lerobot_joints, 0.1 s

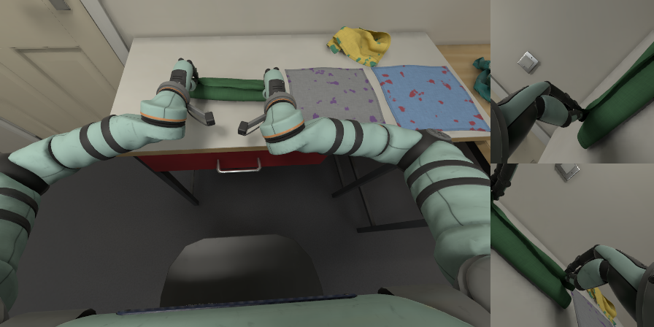R joints 63 43 -60 126 26 -116 119, 560 -90 895, 64 -4 -76, 76 -5 64, 0, tips 12 40 102, 18 45 105, 2 44 104. L joints 60 48 -53 122 19 -91 103, 595 105 895, 64 -4 -77, -76 5 -64, 0, tips 16 -35 104, 19 -46 106, 4 -37 102. Torso joints 155. Base. Head -3 52. Camera 190 -4 1243, 41 -4 -91, -6 -100 1
{"right_j1.pos": 63.5, "right_j2.pos": 42.5, "right_j3.pos": -59.5, "right_j4.pos": 125.7, "right_j5.pos": 25.8, "right_j6.pos": -116.2, "right_j7.pos": 118.5, "right_grip.pos": 0, "right_thumb_x.pos": 11.9, "right_thumb_y.pos": 40.0, "right_thumb_z.pos": 101.9, "right_index_x.pos": 17.8, "right_index_y.pos": 44.9, "right_index_z.pos": 104.6, "right_middle_x.pos": 1.7, "right_middle_y.pos": 43.9, "right_middle_z.pos": 104.2, "left_j1.pos": 59.9, "left_j2.pos": 47.9, "left_j3.pos": -52.9, "left_j4.pos": 121.8, "left_j5.pos": 19.0, "left_j6.pos": -91.3, "left_j7.pos": 103.2, "left_grip.pos": 0, "left_thumb_x.pos": 15.7, "left_thumb_y.pos": -35.2, "left_thumb_z.pos": 103.7, "left_index_x.pos": 18.8, "left_index_y.pos": -46.3, "left_index_z.pos": 106.5, "left_middle_x.pos": 4.2, "left_middle_y.pos": -37.3, "left_middle_z.pos": 102.0, "t1.pos": 155.2, "forward.pos": 0.0, "left.pos": 0.0, "turn_left.pos": 0.0, "pan.pos": -3.3, "tilt.pos": 51.7}

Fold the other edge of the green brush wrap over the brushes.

{"right_j1.pos": 63.3, "right_j2.pos": 42.4, "right_j3.pos": -59.5, "right_j4.pos": 125.9, "right_j5.pos": 25.7, "right_j6.pos": -116.4, "right_j7.pos": 118.6, "right_grip.pos": 0, "right_thumb_x.pos": 17.8, "right_thumb_y.pos": 65.5, "right_thumb_z.pos": 85.7, "right_index_x.pos": 16.1, "right_index_y.pos": 23.5, "right_index_z.pos": 92.7, "right_middle_x.pos": 3.9, "right_middle_y.pos": 35.4, "right_middle_z.pos": 99.1, "left_j1.pos": 59.7, "left_j2.pos": 48.0, "left_j3.pos": -52.9, "left_j4.pos": 122.0, "left_j5.pos": 19.0, "left_j6.pos": -91.4, "left_j7.pos": 103.2, "left_grip.pos": 0, "left_thumb_x.pos": 17.7, "left_thumb_y.pos": -67.0, "left_thumb_z.pos": 84.4, "left_index_x.pos": 15.2, "left_index_y.pos": -20.0, "left_index_z.pos": 92.1, "left_middle_x.pos": 3.9, "left_middle_y.pos": -32.2, "left_middle_z.pos": 99.4, "t1.pos": 155.1, "forward.pos": -0.2, "left.pos": 0.0, "turn_left.pos": 0.0, "pan.pos": -3.3, "tilt.pos": 51.7}
